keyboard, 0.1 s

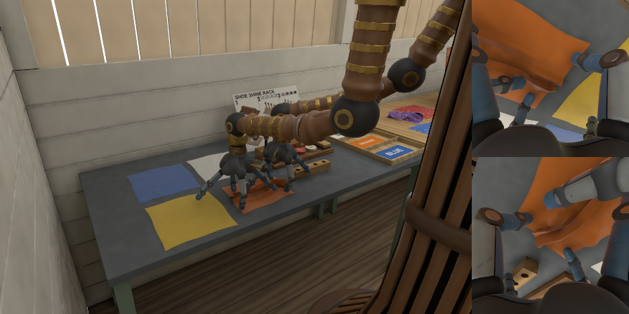R 165 620 1087, 1 100 1, -44 0 90, 90, tips 0 -56 178, 143 0 160, 0 53 178, -145 -1 158. L -1 621 984, -1 100 -1, 23 0 -97, 106, tips 0 63 179, 144 0 159, 0 -63 179, -146 0 158. Base. Camera 640, -1 42 91, 100 1 0

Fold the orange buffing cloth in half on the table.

R> f1 z6
